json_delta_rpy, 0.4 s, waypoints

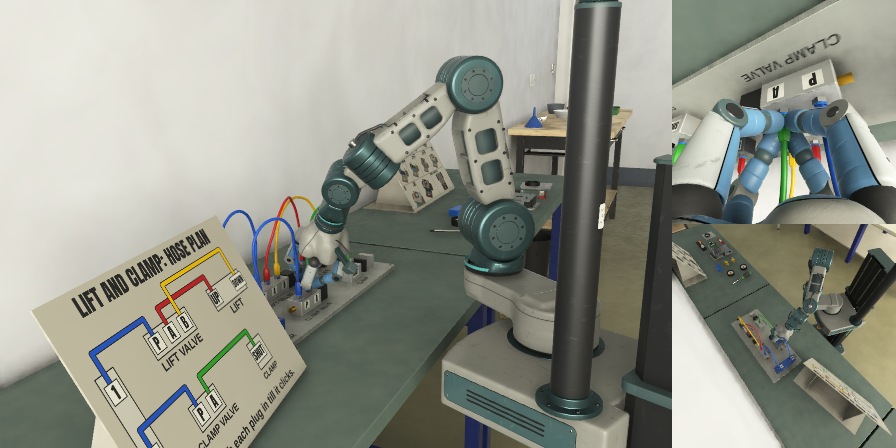R 532 160 68, 51 -5 -86, 68 63 37, 7, tips 0 -13 154, 14 0 155, 0 13 156, -13 0 156. Base. Camera -464 916 521, 74 -62 -26, -65 -76 -3

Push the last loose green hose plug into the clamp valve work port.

{"arm": {"position": {"x": -7.2, "y": 0.8, "z": 6.0}, "rotation": {"roll": -0.3, "pitch": -0.1, "yaw": 0.2}, "grip": 0.33, "thumb": {"thumb_x": 0.0, "thumb_y": -23.2, "thumb_z": 3.1}, "index": {"index_x": 25.0, "index_y": 0.0, "index_z": 2.1}, "middle": {"middle_x": 0.0, "middle_y": 25.3, "middle_z": 1.6}, "ring": {"ring_x": -22.6, "ring_y": 0.0, "ring_z": 1.6}}, "base": {"forward": -0.5, "left": 0.1, "turn_left": 0.0}}
